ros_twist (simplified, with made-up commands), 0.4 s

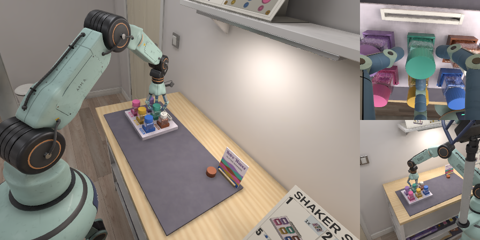R 511 295 103, 0 0 -100, -45 -89 0, 53, tips 0 -35 146, 31 16 146, -29 18 146. Base. Camera 89 -485 685, 49 64 -60, 84 -54 10

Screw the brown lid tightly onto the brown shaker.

twist: {linear: {x: 0.004, y: -0.019, z: 0.052}, angular: {x: 0.00, y: 0.00, z: 0.00}}
gripper: {position: 0.058}
thumb: {thumb_x: 0.000, thumb_y: 0.004, thumb_z: 0.000}
index: {index_x: -0.004, index_y: -0.002, index_z: 0.000}
middle: {middle_x: 0.002, middle_y: -0.003, middle_z: 0.000}
cmd_vel: {linear: {x: 0.000, y: 0.000}, angular: {z: 0.000}}
